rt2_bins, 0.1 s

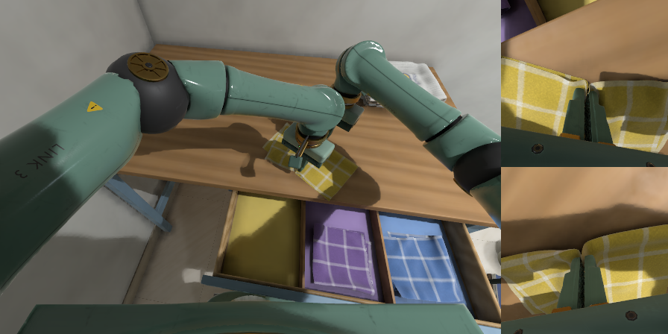R 556 -205 831, -10 10 -99, -66 -75 0, 3. L 480 -136 805, 3 -2 -100, 68 73 0, 3. Base. Head 0 57. Camera 172 0 1275, 54 0 -84, 0 -100 0

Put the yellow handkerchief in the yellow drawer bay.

0 128 128 130 128 128 128 243 127 128 132 128 128 128 243 128 128 128 128 128
